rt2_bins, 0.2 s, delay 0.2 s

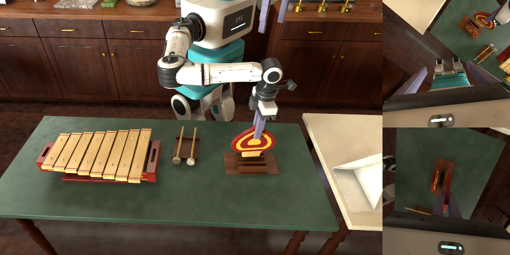R 481 -290 208, 0 0 -100, 75 -66 1, 12. L 306 -5 481, 0 0 -100, 0 -100 0, 128. Base. Camera 789 -952 871, -51 53 -68, 72 70 0

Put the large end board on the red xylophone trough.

0 97 100 133 127 127 167 254 128 128 128 128 128 128 0 128 128 128
